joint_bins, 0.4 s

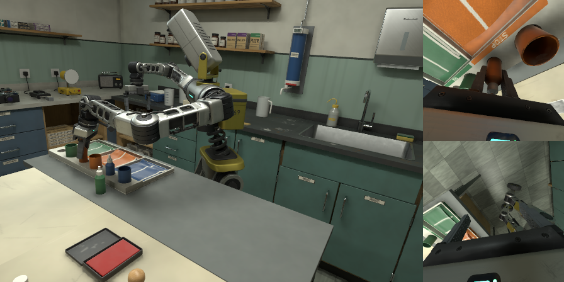R joints 137 74 -123 124 -69 92 113, 330 -290 162, -3 8 -100, -91 -41 0, 109. L joints 77 21 -75 79 68 -87 39, 556 75 57, 23 -7 -97, 28 96 0, 31. Torso joints 428. Base. Camera 380 1145 466, -30 -90 -31, -95 29 7

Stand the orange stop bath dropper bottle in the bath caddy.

128 128 128 128 128 128 128 252 126 128 127 128 126 130 128 61 128 128 128 128
